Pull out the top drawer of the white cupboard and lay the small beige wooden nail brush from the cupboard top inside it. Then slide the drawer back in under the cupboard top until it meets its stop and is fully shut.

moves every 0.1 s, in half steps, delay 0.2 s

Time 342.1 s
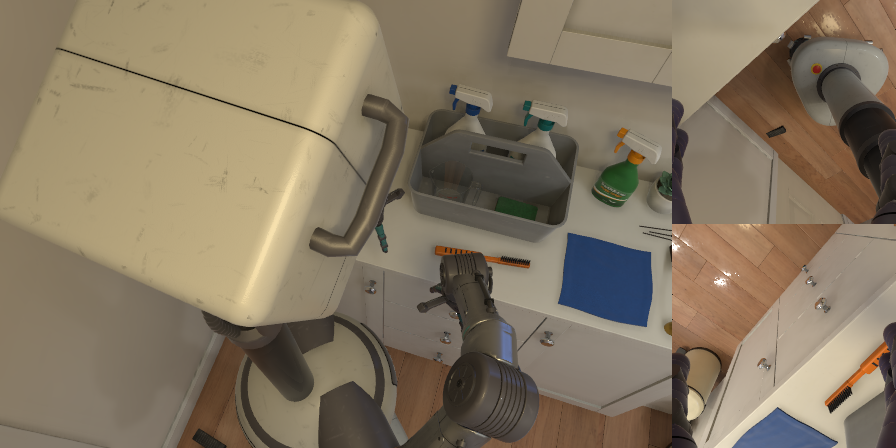C561 R533733327500600500456500590083t500450596i508549597m492549597e532664278 L500740374500600500544500410083t500550596i508451597m492451597e454667378

hold
R500504500 L500504500
R500512500e500514500 L500512500e500514500
R500526500e500528500 L500526500e498528499
R498538499e500538500 L500538500e498538499
R498546499e501542503 L500546500e504542502
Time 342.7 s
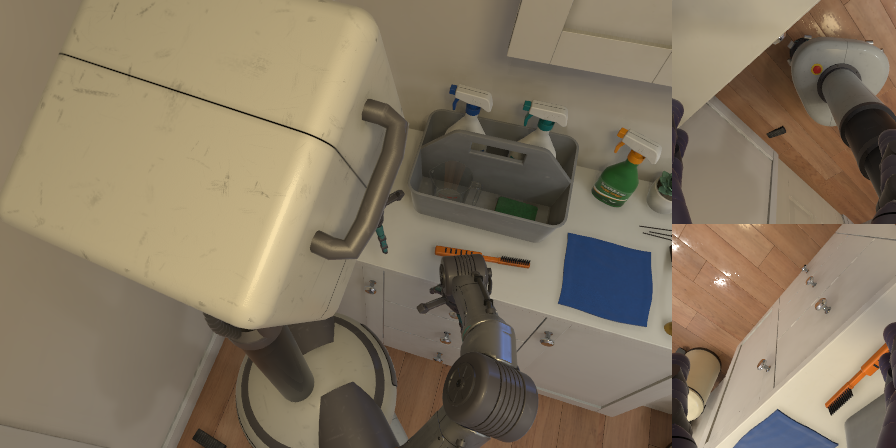C561 R533736327500600500456500590083t500450596i508549597m492549597e532667278 L500744374500600500544500410083t500550596i508451597m492451597e454670378

R500550500e501544503 L499550497e505542503
R501546498e502542501 L499546497e502542501
R501540498e500540500 L500540500e500542500
R500538500e500540500 L500538500e500540500
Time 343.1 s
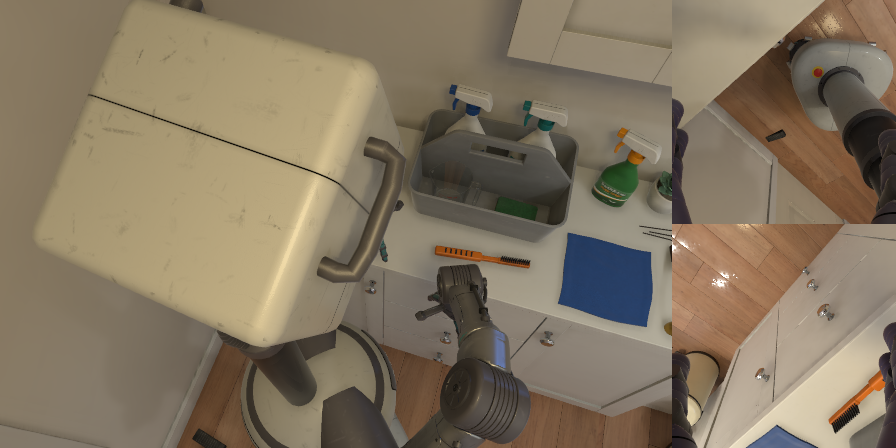C561 R533746327500600500456500590083t500450596i508549597m492549597e532677278 L500754374500600500544500410083t500550596i508451597m492451597e455679379

R500540500e500540500 L500540500e500540500
R500540500e500540500 L500542500e500540500
R500540500e500540500 L500540500e500540500
R500538500e500540500 L500538500e498540499
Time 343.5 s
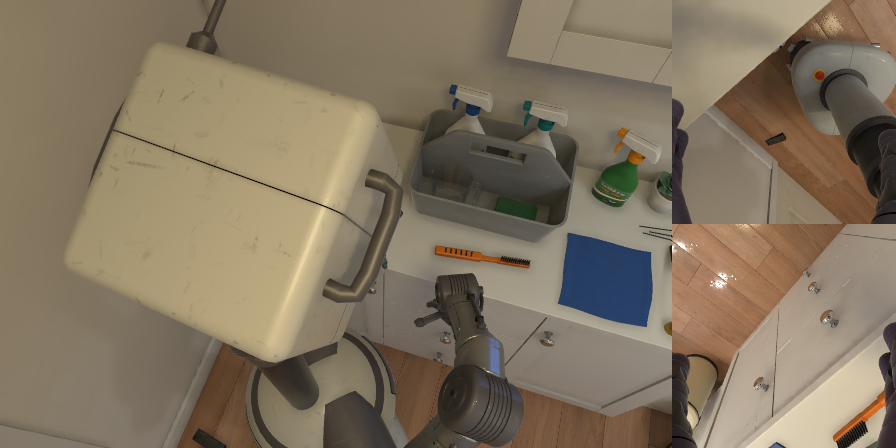C561 R533755327500600500456500590083t500450596i508549597m492549597e532685278 L500763374500600500544500410083t500550596i508451597m492451597e455688379

R500540500e500540500 L500538500e498540499
R498538499e500540500 L500538500e498540499
R498540499e500540500 L498540499e500540500
R500538500e500540500 L498538499e498540499
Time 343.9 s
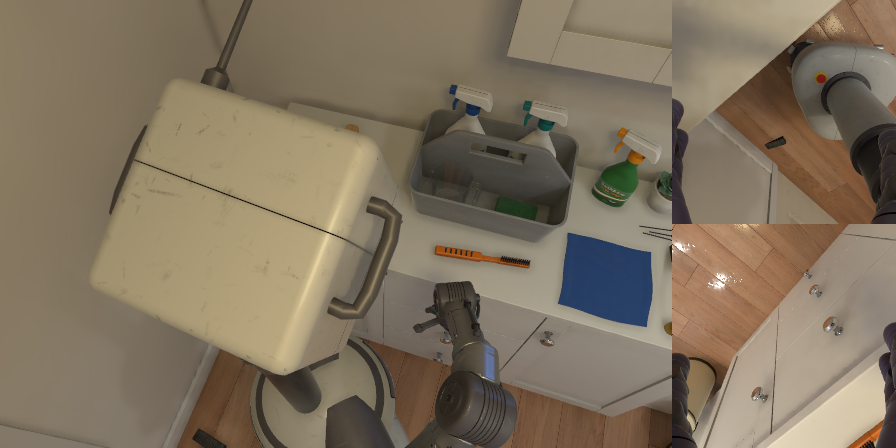C561 R533764327500600500456500590083t500450596i508549597m492549597e532694278 L500772374500600500544500410083t500550596i508451597m492451597e455697379

R500530500e499538497 L500530500e495538497
R500518500e498528495 L500518500e493530496
hold
hold
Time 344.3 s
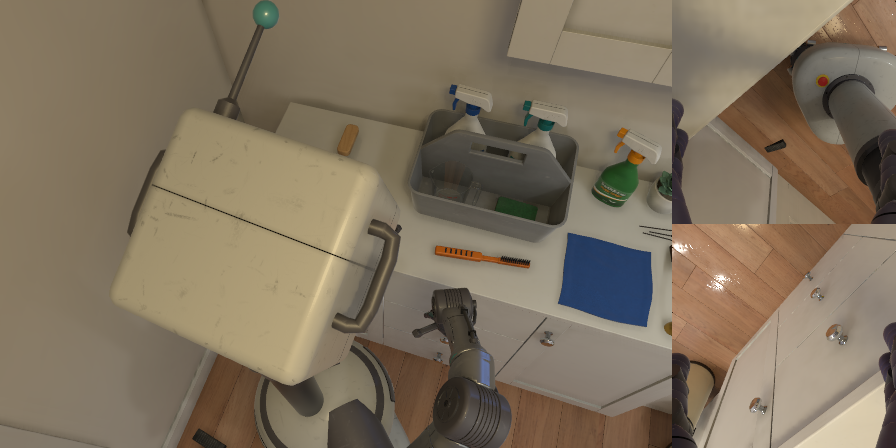C561 R533770327500600500456500590083t500450596i508549597m492549597e532702278 L500778374500600500544500410083t500550596i508451597m492451597e454705378

hold
hold
hold
R510518512507496499500t500503500i500497500m500497500
R522538524517490497500t500506500i500494500m500494500
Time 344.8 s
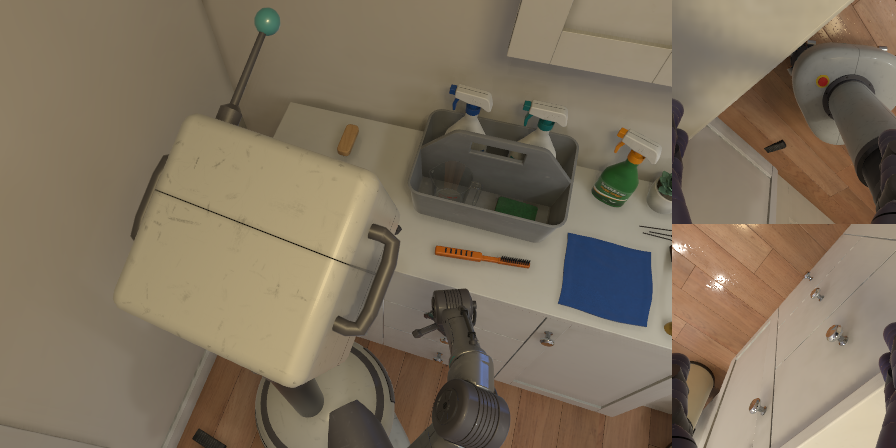C561 R533771327500600500456500590083t500450596i508549597m492549597e532702278 L500778374500600500544500410083t500550596i508451597m492451597e453705378

R530556535524486496500t500509500i500491500m500491500
R535566542529484496500t500510500i500490500m500490500
R540570545531482495500t500510500i500489500m500489500
R540572545531482495500t500508500i500496500m500496500
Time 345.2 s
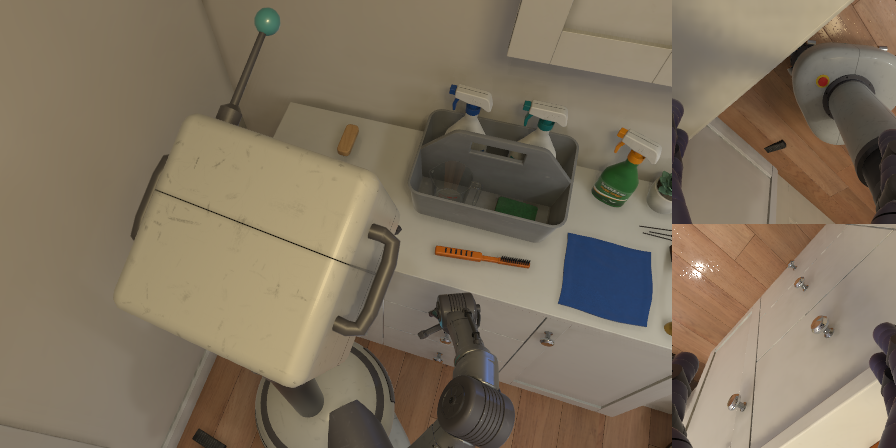C561 R538780333502599513449489585073t500457596i508542597m492542597e537709281 L500778374500600500544500410083t500550596i508451597m492451597e453705378

R539572544531482495500i500496500m500496500
R536570540532482494500t500499501i500498500m500498500
R530566526532482494500t500509501i500488500m500488500
R523558512532484494500t500497500i500499500m500499500
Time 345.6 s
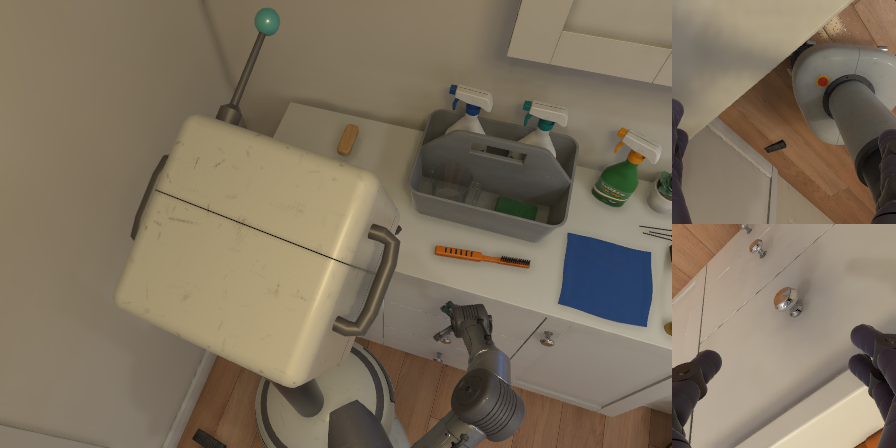C561 R547795343501593536438473573057t500466597i508534597m492534597e543722285 L500778374500600500544500410083t500550596i508451597m492451597e453705378

R516548499532484494500t500501499
R507542490532484494500i500504499m500504499
R503538486532484494500
R502534483531484491500
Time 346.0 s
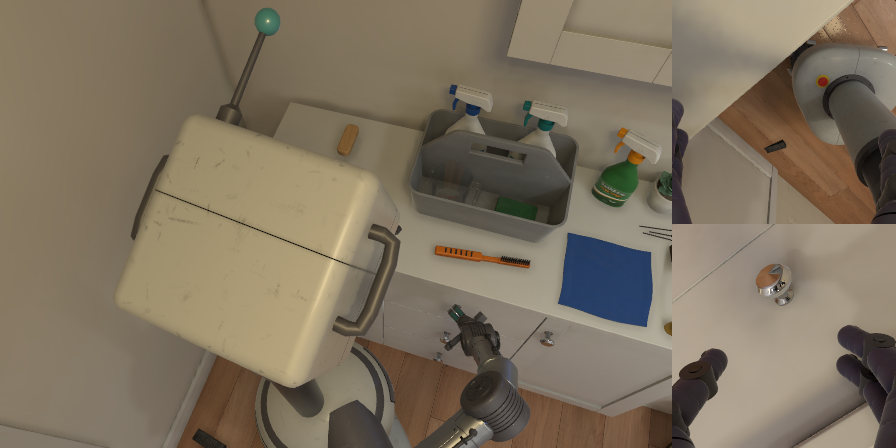C561 R551807346500582557427460556054t500466597i508531597m492531597e546730286 L500778374500600500544500410083t500550596i508451597m492451597e453705378

R502534487531484491500
R501536494530486493500e508548502
R501540507523490494500
R500544522515492496500
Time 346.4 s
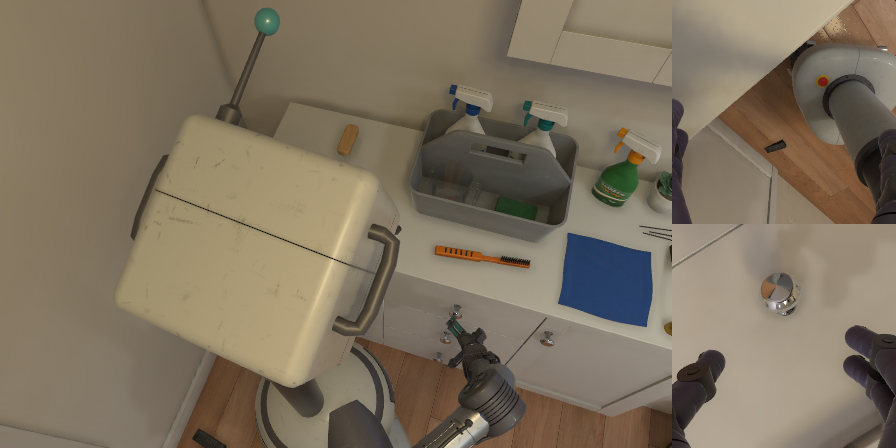C561 R552815343496567575419454537054t500467596i508532596m492532596e547738288 L500778374500600500544500410083t500550596i508451597m492451597e453705378

R500536531
R499526533503500499500
R498514521
hold
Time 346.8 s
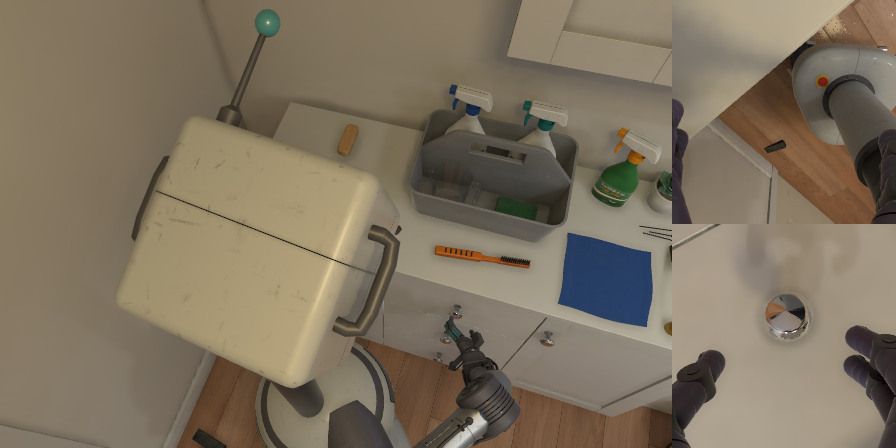C561 R552823348494559580417453529054t500467596i508532596m492532596e546749290 L500778374500600500544500410083t500550596i508451597m492451597e453705378

hold
hold
R498508517t500504499i500496500m500496500e498518499 Lt500496500i500504500m500504500
R499518533t500505499i500494500m500494500e494538499 Lt500493500i500507500m500507500
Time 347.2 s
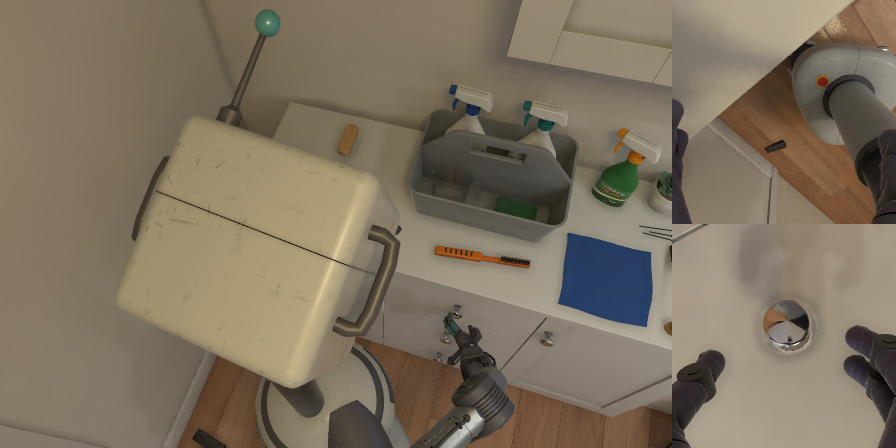C561 R552824350494559581417453529054t500467596i508532596m492532596e546750290 L500778374500600500544500410083t500550596i508451597m492451597e453705378

R501520534t500505500 Lt500490500i500510500m500510500
R500516527i500494500m500494500 Lt500489500i500510500m500510500
R499510520i500495500m500495500 Lt500494501i500502501m500502501
R501506512t500502500i500495500m500495500e496516500 Lt500487501i500510501m500510501
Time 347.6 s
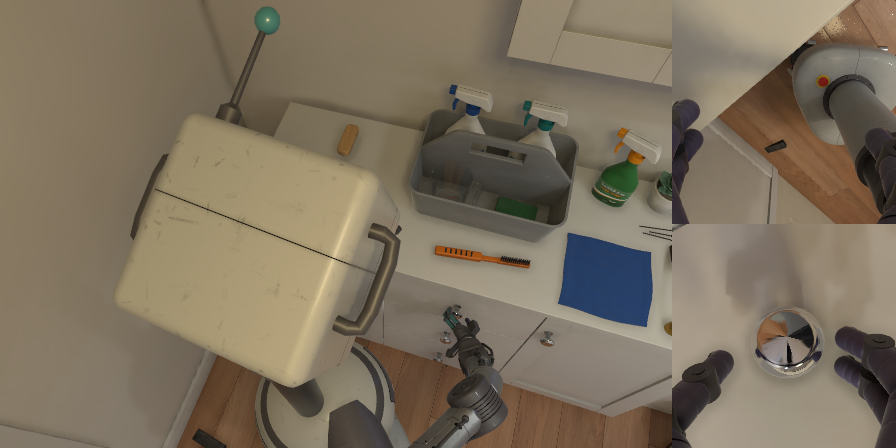C561 R551828356494559581417453529043t500472596i508527596m492527596e543758291 L500778374500600500544500410068t500540596i508461597m492461597e454705378

Rt500504500i500495500m500495500e503510495 Lt500503500i500502500m500501500
Rt500505500i500495500m500495500 Lt500502499i500502499m500502499
Rt500505500i500495500m500495500 Lt500502499i500500499m500500499
Rt500505500i500501500m500495500 L501500503t500496500i500503500m500503500
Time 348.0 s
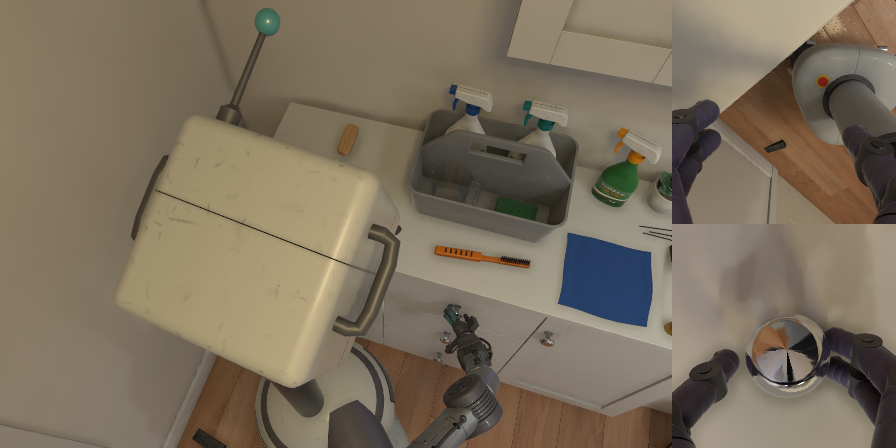C561 R552829358495559581417453529035t500475596i508522597m492521596e543760291 L500778374500600500544500410060t500537597i508465598m492465598e453705378

Rt500505500i500501500m500496500 L505502525504492500500t500480498i500515499m500515499
Rt500505500m500496500 L512504553508482497500t500499500i500500499m500500499
Rt500505500m500496500 L516502580511476496500i500497499m500497499
Rt500501500m500496500 L517502597515470496500t500509500m500493500
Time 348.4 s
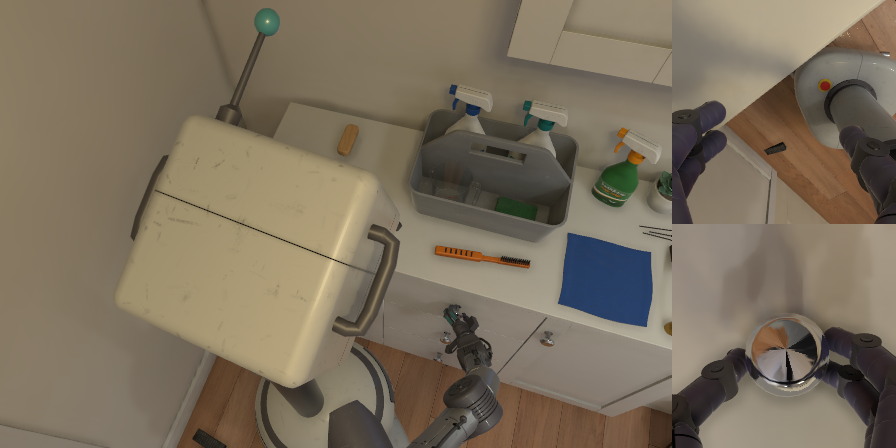C561 R552829358495559581417453529028t500480596i508523597m492516596e543760291 L501779379501600503550502413041t500526596i508473597m492473597e454706379

R499500497m500496500 L511500604517468497500i500496500
R496498494m500496500 L504496605516468495500
R494498486m500495500 L495494605517470493500
R492500476m500495500 L489492604516474490500
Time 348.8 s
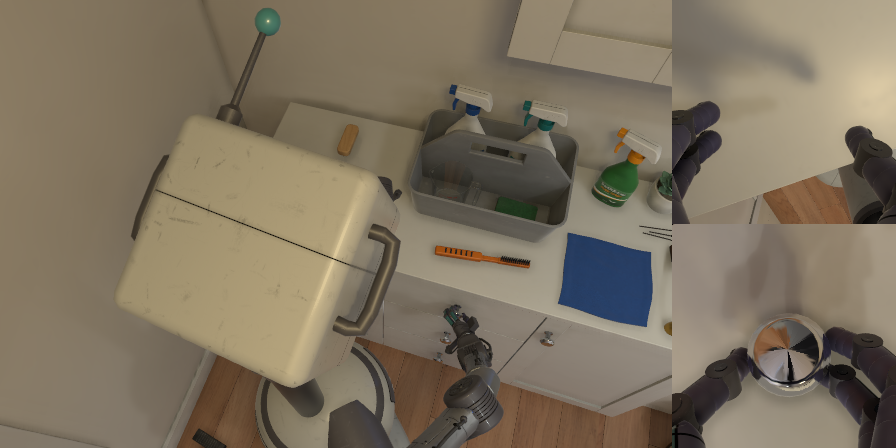C561 R551829357495559581417453529027t500480597i508523597m492513597e543759291 L504779402502599514568509428057t500534596i508466597m492466597e457709382

R485500454t500501499m500493499e526484475 L481488602516476486500
R479502434m500491498 L475486601517478484500
R472502417m500490498 L469482599517480484500
R467502408t500501500 L466482597516482486500
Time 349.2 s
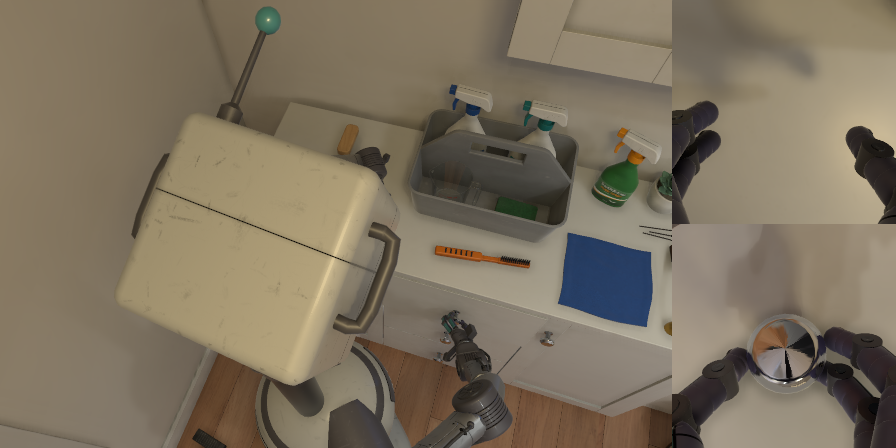C561 R549829349495559581417453529028t500479596i508523597m492513598e548756286 L500777424508596526581509443057t500535596i508466597m492466597e454714385

R467502404m500490498 L461480597516482486500
R468502402t500501500m500489498 L459478596516482486500e496528513
R467502404m500492498 L458478595514482485500e504532515
R469502404t500514496i500490498m500484493 L458484593514482485500e512538517
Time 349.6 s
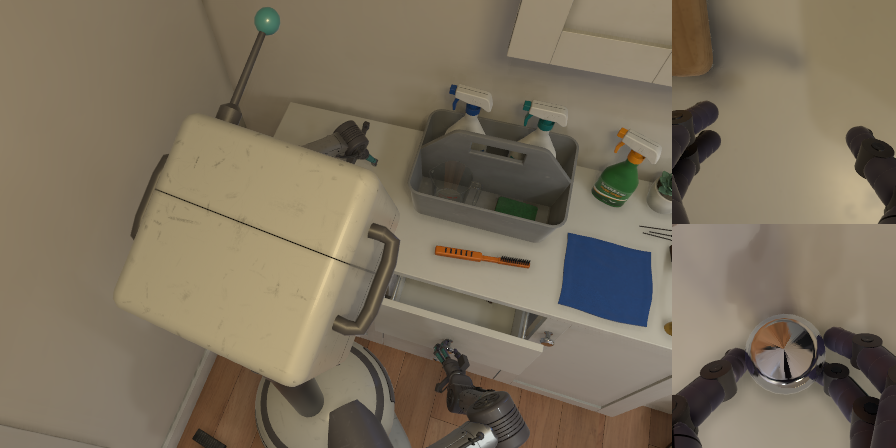C561 R542829330495559581417453529028t500479596i508523597m492512599e552750280 L492772446514591538589505455057t500535596i508466597m492466597e451720388

R470502407t500525489i500480494m500476486 L468510578512484488500
R471502410t500531482i500475491m500470481 L479534556511490492500
R475502425m500472483 L491544531506494496500
R481502444i500475490 L498542513
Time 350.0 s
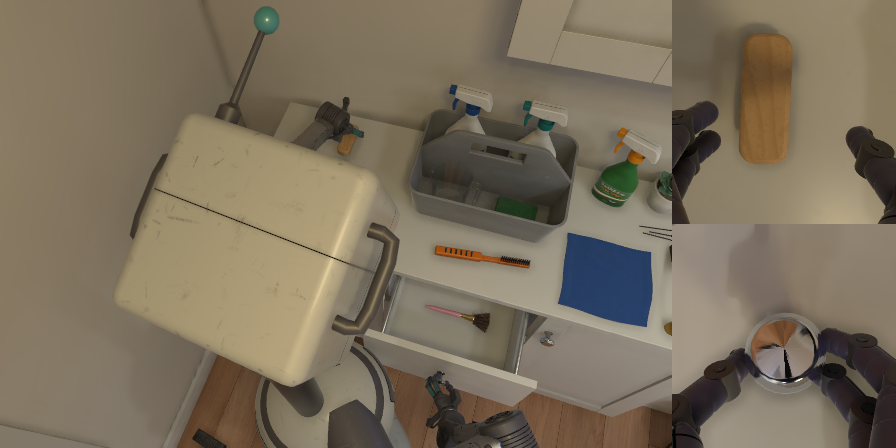C561 R536829311495559581417453529022t500482595i508520596m492509597e556751273 L485774463517586548594500466057t500535596i508466597m492466597e455729392

R490502471m500475485 L503526504
R495502488
hold
hold
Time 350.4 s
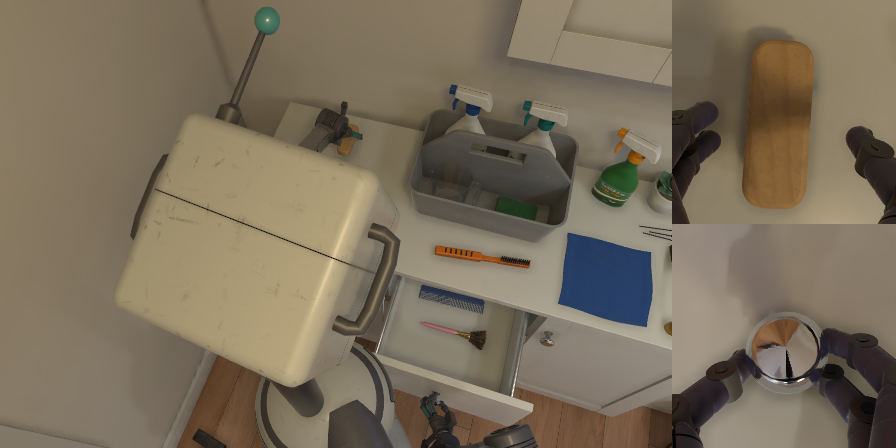C561 R533829304495559581417453529021t500482595i508520596m492508597e557752269 L485780464517586549594500467057t500535596i508466597m492466597e457733393

hold
L498498499
L498506499t500496500i500504500m500503500
L497522496t500494500i500505500m500505500
Rm500475486 L496532496501498498500t500495500i500505500
L496532498i500505500m500505500
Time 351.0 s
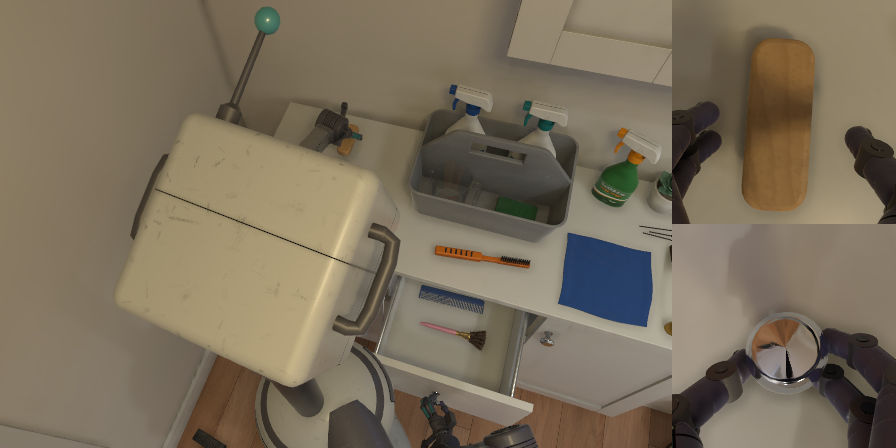C561 R533829304495559581417453529021t500482595i508520596m492508597e557752269 L485782464517586549594500467052t500532596i508468597m492468597e457734393

L498522499i500505500m500505500
Li500505500m500505500
L498502499t500498500i500505500m500505500
L500500500t500497500i500505500m500505500
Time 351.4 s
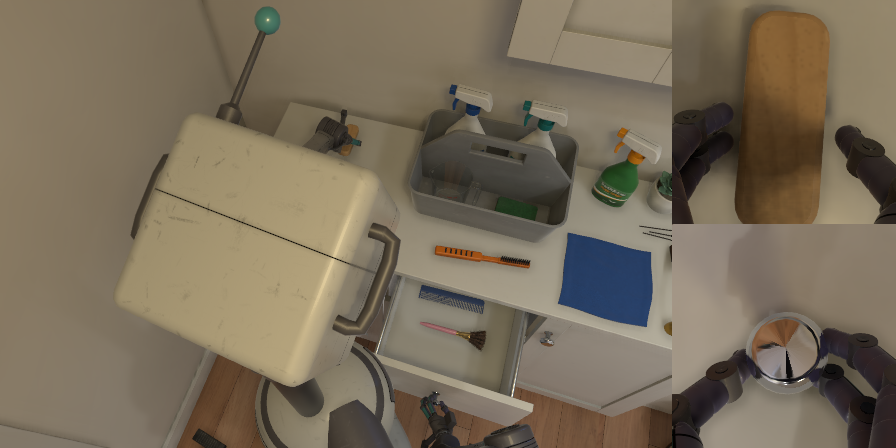C561 R533829304495559581417453529021t500482595i508520596m492508597e557752269 L485787464517586549595500468045t500529596i508474597m492473597e457735394

Lt500497500i500505500m500505500
Lt500496500i500505500m500505500
Lt500495500i500505500m500505500
Ri500474489m500476487 Lt500495500i500505500m500505500
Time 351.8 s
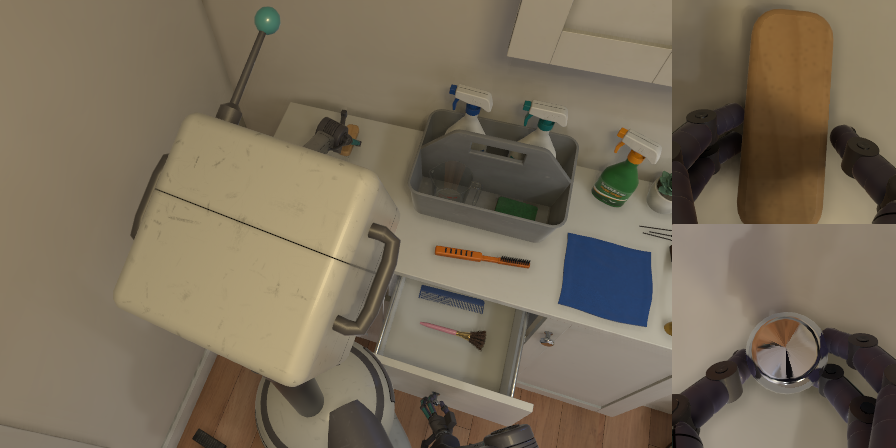C561 R533829304495559581417453529021t500482595i508520596m492508597e557752269 L485787464517585549595500468036t500526596i508479597m492478597e457736394

L500498500t500499500i500501500m500501500
L500494500t500487496i500509497m500510497
L498482495t500475490i500519493m500519493
L496468489t500467483i500525489m500525489
L494460486t500469484
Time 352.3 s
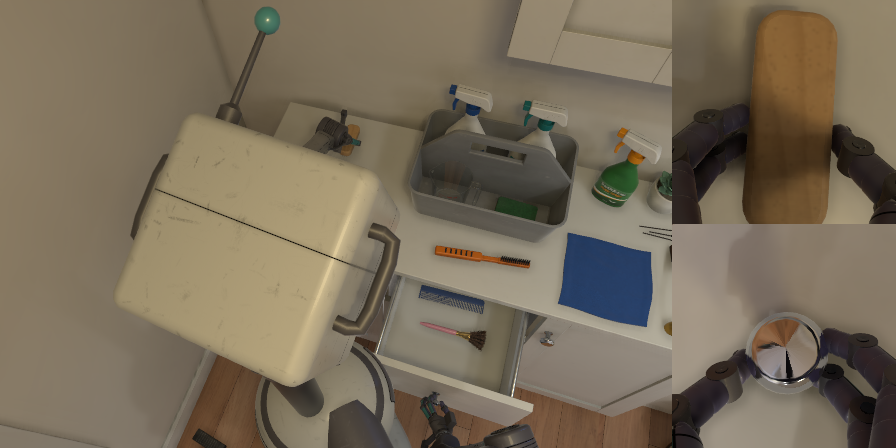C561 R533829304495559581417453529021t500482595i508520596m492508597e557752269 L485787464517585549595500468032t500524596i508481597m492481597e456735393

L493454483t500469484i500526489m500526489
L494456481
L496464485
L497476492
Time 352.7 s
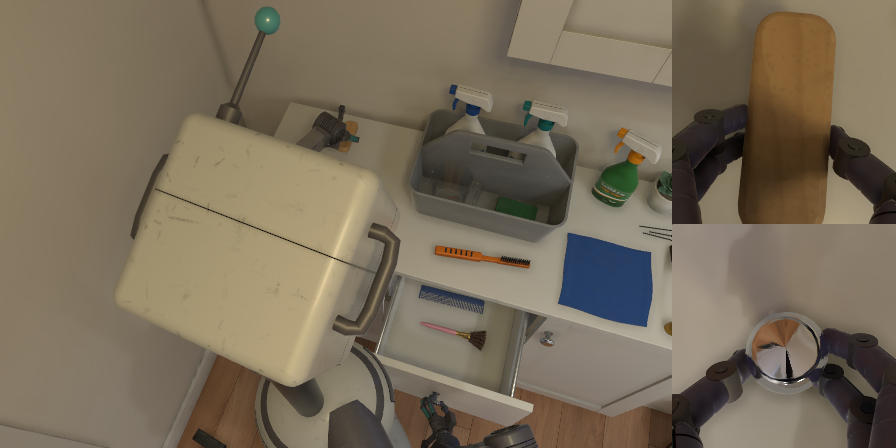C561 R533829304495559581417453529021t500482595i508520596m492508597e557752269 L483778461517585549595500468030t500522595i508481596m492481597e450729391

L497488496
hold
hold
Rm500477488
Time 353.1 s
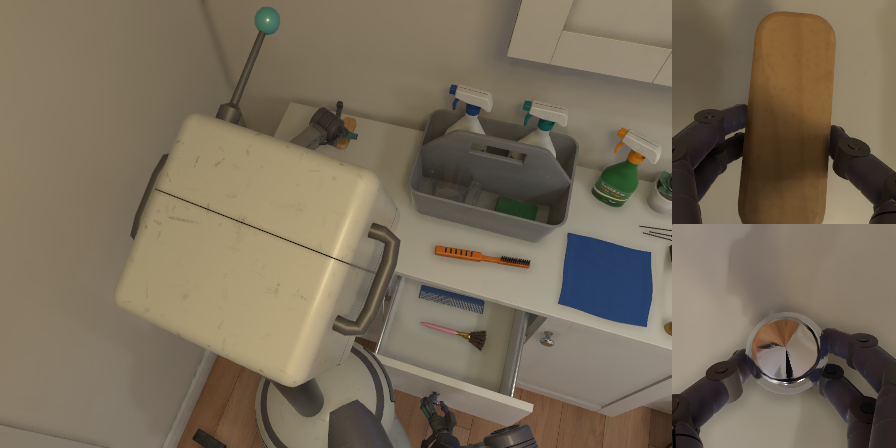C561 R533829304495559581417453529021t500482595i508520596m492508597e557752269 L483774460517585549595500468030t500522595i508481596m492481597e449727391

Rt500516494i500486496m500487495 L505500485498500504500e503484495
Rt500499500i500499500m500499500 L513504460498500508500e502466487
Ri500501500m500501500 L521508435498500513500
L527510413496498518500
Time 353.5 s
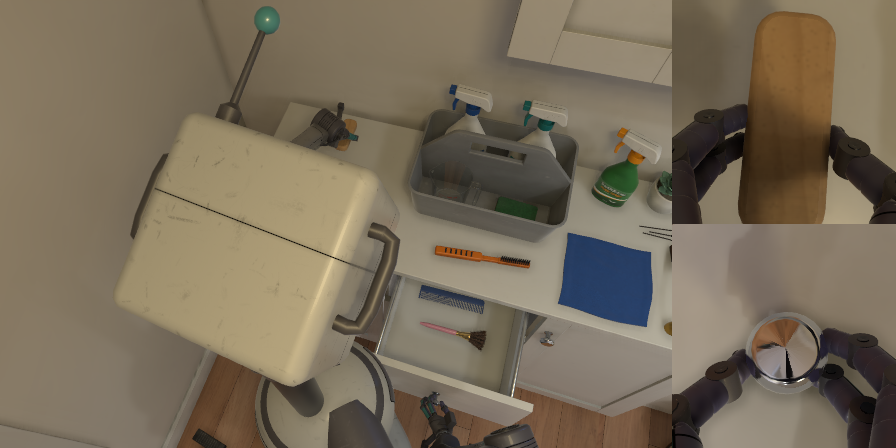C561 R533829304495559581417453529023t500481595i508521596m492509598e557752269 L484774456515586548595502468030t500522595i508481596m492481597e449723389

Rt500501500i500501500m500500499 L533512402495498520500
Rt500499500i500501500 L535512397495498520500
Rt500496500i500505500m500504499 L535510397494504517500
Rt500490500i500508500m500511499 L535508397495514511500
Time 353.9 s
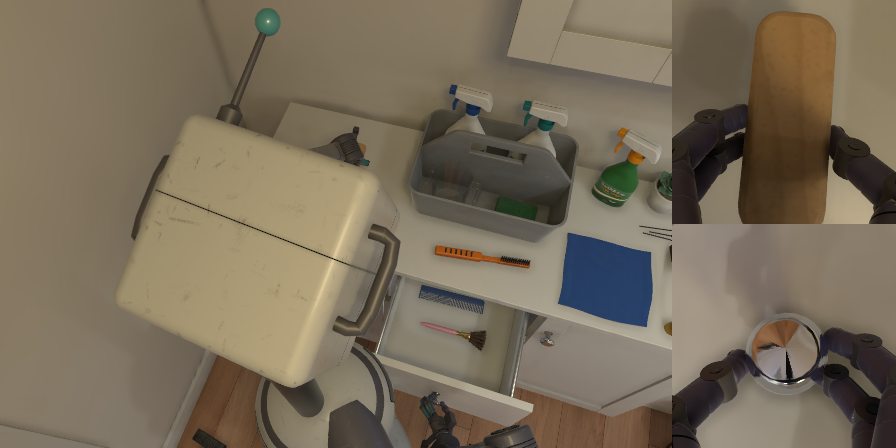C561 R533829304495559581417453529026t500480595i508523596m492512598e557752269 L491777436502589546594514468030t500522595i508481596m492481597e455711383

Rt500487500i500511500m500520498 L538506396496524504500e527460464
R499500497t500488501i500510500m500526497 L538502396496530500500
Rt500494501m500517499 L539500399495534497500
Rt500499500i500502500m500506500 L542498401496534496500
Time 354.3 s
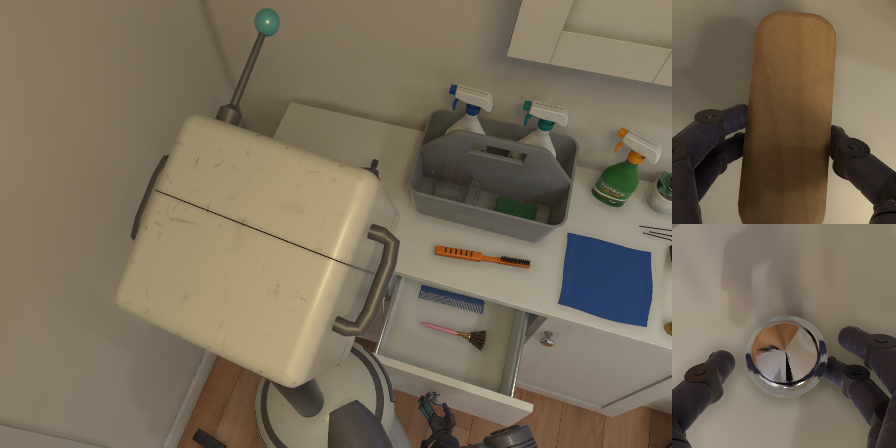C561 R533829304495559581417453529051t500468596i508532596m492528596e557752269 L499778413504590543587518454029t500522595i508481596m492481597e461702375

Ri500499500m500498501 L544496401496534496500
Rt500501500i500498500 L547496400496534496500
Ri500497500 L547496400496534496500
L544496401496534496500
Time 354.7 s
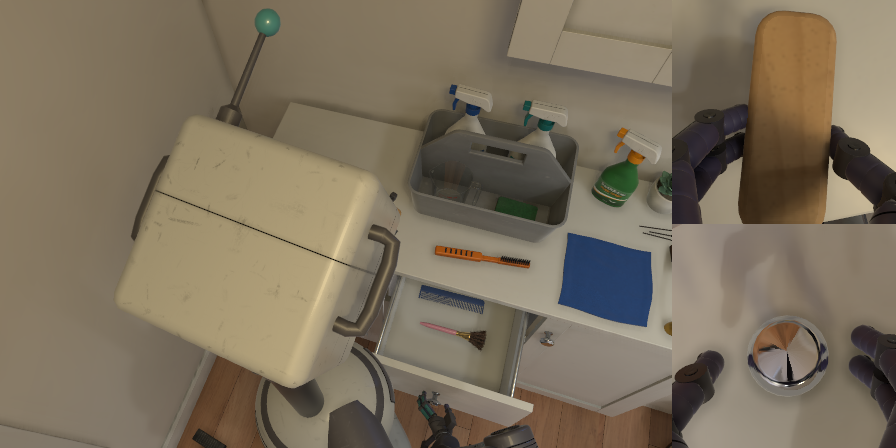C561 R533829304495559581417453529056t500467596i508534596m492533596e557752269 L508778391517591537572514432029t500522595i508481596m492481597e465697369

L543496403496536496500
L546498402496536496500
L547504405495536497500
L547514409495536497500
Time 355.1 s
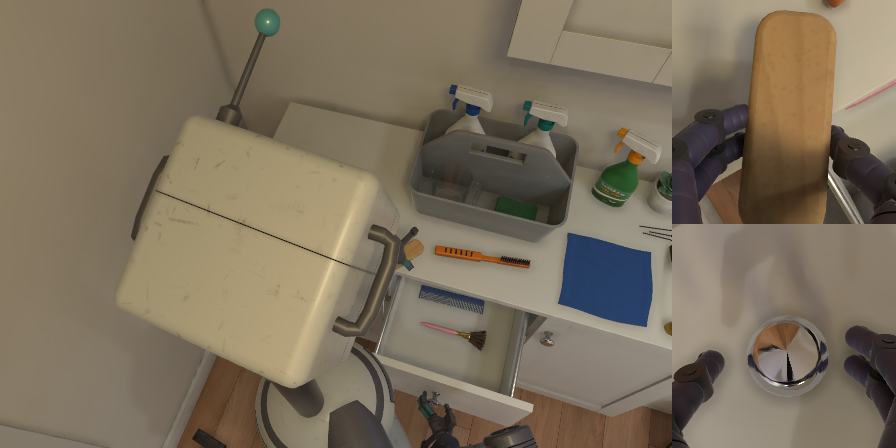C561 R533829304495559581417453529054t500467596i508532596m492533597e557752269 L518777370529591529553510416029t500522595i508481596m492481597e472695363

L545530417496536496500
L544544424496536494500
L541560431495536491500
L538574441496536489500
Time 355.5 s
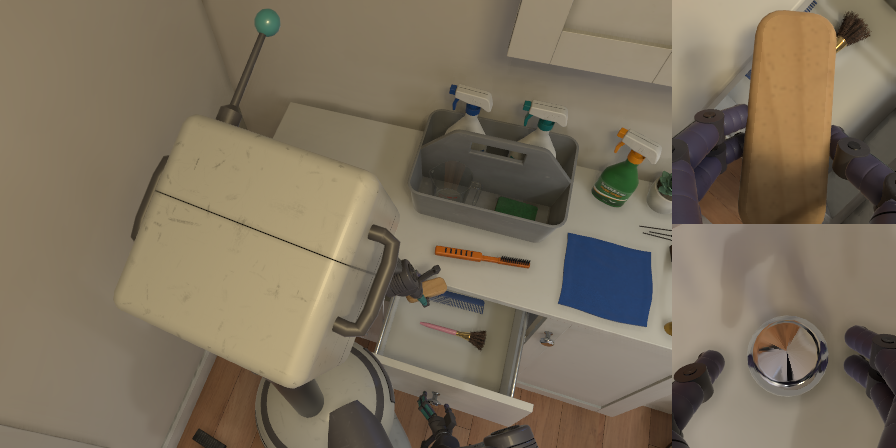C561 R533829304495559581417453529054t500467596i508532596m492533597e557752269 L528783351538591517528506404029t500522595i508481596m492481597e486698359

L537586452495534488500
L534592459495534491500
L531594464495532491500t500470486i500526488m500527488
L529596468496532489500
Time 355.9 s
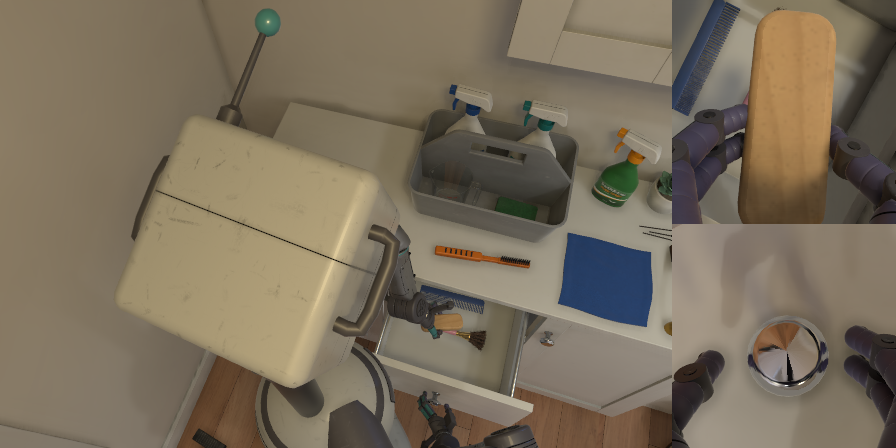C561 R533829304495559581417453529054t500467596i508532596m492533597e557752269 L537802340546589503503502400029t500522595i508481596m492481597e502717365

L524600474497526492500
L516602481498518495500
L507596490
L500584496
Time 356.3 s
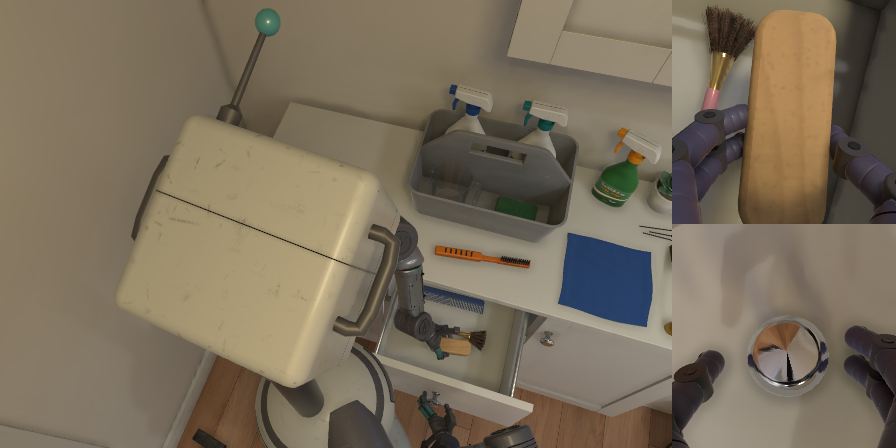C561 R533829304495559581417453529054t500467596i508532596m492533597e557752269 L542823334551586491484500401029t500522595i508481596m492481597e510741367

L498568499
L498552499
L500540500
L500532500
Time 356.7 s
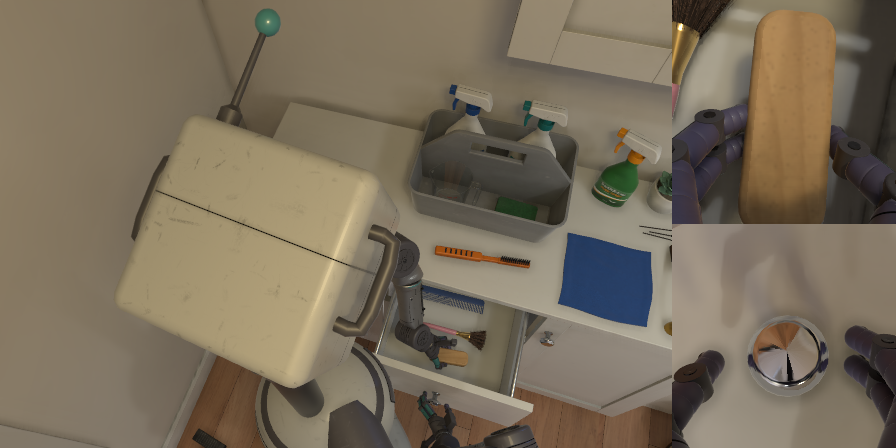C561 R533829304495559581417453529054t500467596i508532596m492533597e557752269 L542839333551586491483500401029t500522595i508481596m492481597e510755365

L498524499
hold
hold
hold
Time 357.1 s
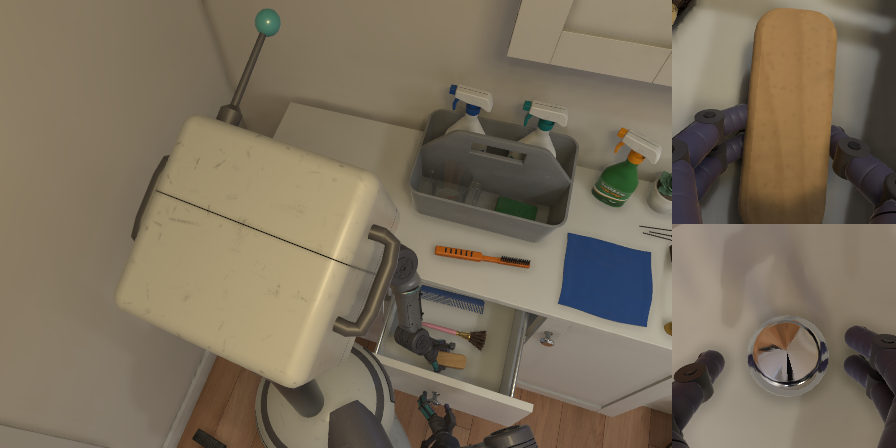C561 R533829304495559581417453529054t500467596i508532596m492533597e557752269 L542844333551586491483500401029t500522595i508481596m492481597e509760364

Lt500476491i500520493m500521492
Lt500491498i500507498m500507498
Lt500501500i500500501m500499500
Li500499500
hold
Lt500500499i500499500m500499500
Lt500502500i500497500m500497500
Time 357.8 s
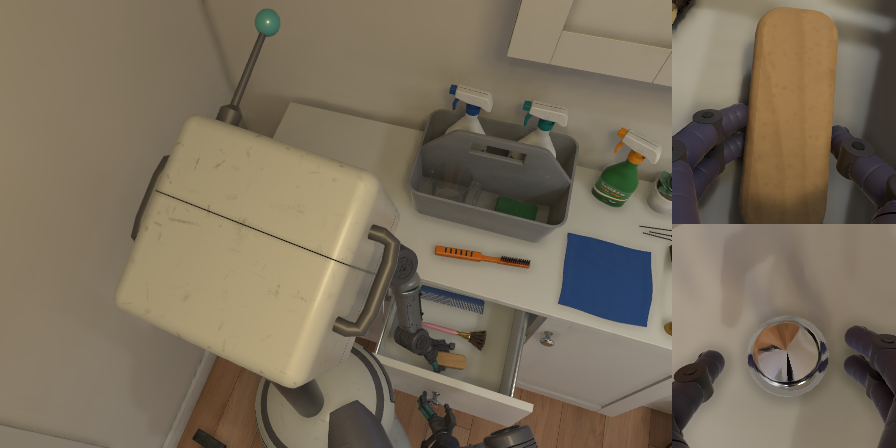C561 R533829304495559581417453529054t500467596i508532596m492533597e557752269 L542844333551586491483500401034t500525595i508479596m492479597e509760364

Lt500506500i500492500m500491500
L500500500t500511501i500489500m500489500
Lt500509500i500490500m500490500
Lt500504500
hold
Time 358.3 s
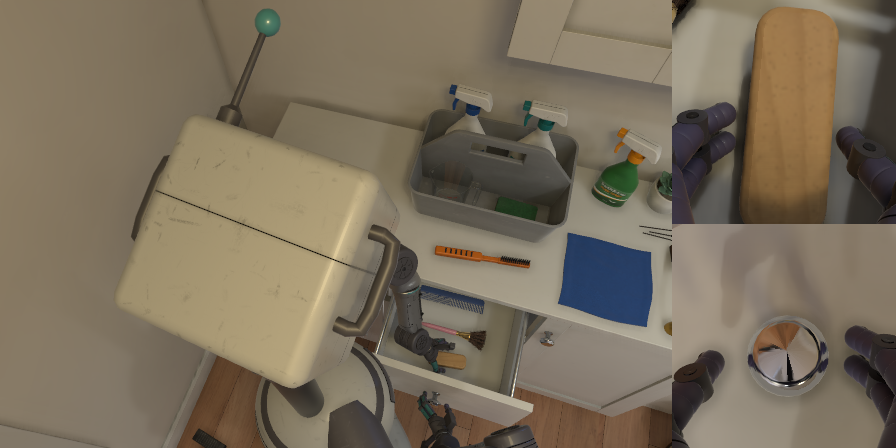C561 R533829304495559581417453529054t500467596i508532596m492533597e557752269 L542844333551586491483500401052t500533596i508470597m492470597e509760364

L500494500
L497470501
L496442503
L493416510
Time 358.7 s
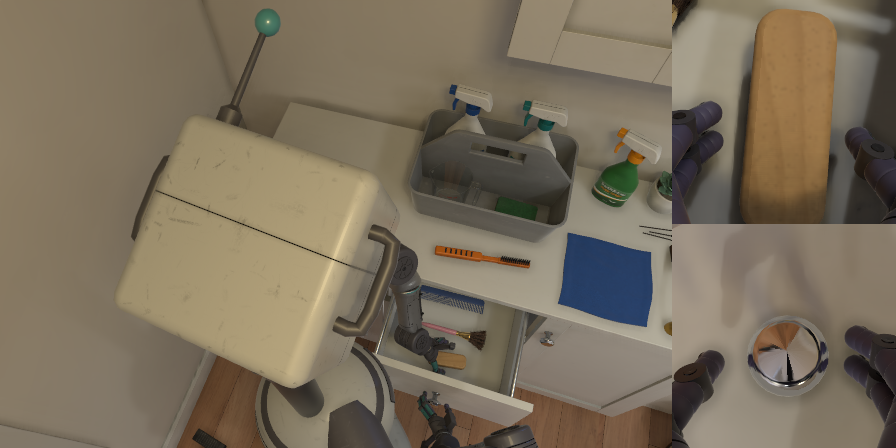C561 R533829304495559581417453529054t500467596i508532596m492533597e557752269 L542841333551586491483500401055t500534596i508467597m492467597e510758365

L489400517499502502500
L487394527
L487396536499502502500
L485396539498502504500
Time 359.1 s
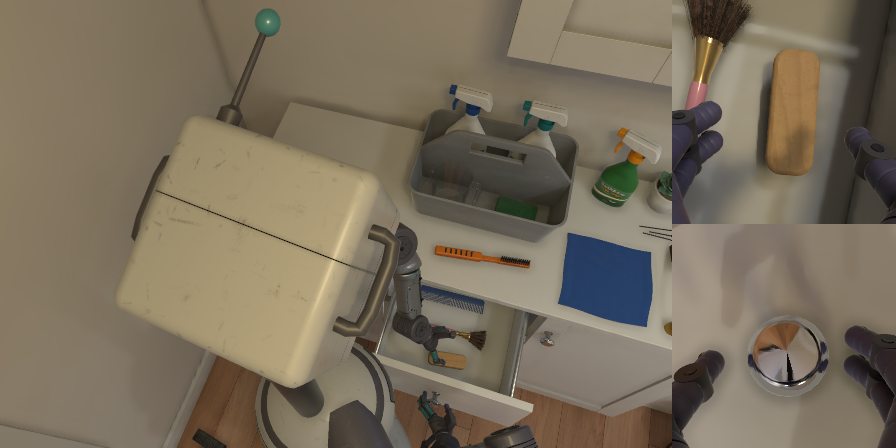C561 R533829304495559581417453529054t500467596i508532596m492533597e557752269 L540821337550586490482499402055t500534596i508467597m492467597e507738370

L485396539498502504500
L487398540
L486400542501500498500
L485406539502498496500
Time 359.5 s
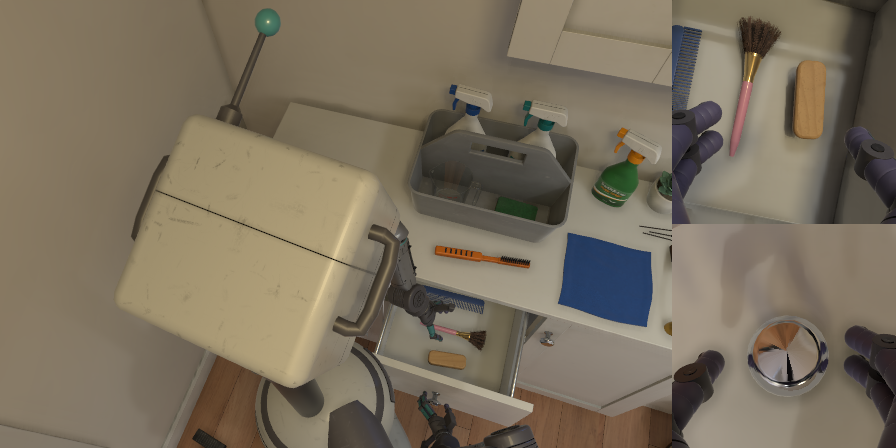C561 R533829304495559581417453529054t500467596i508532596m492533597e557752269 L537799345549587489481498402055t500534596i508467597m492467597e495715371

L486416533
L489434526503498499500
L493452519
L496474509
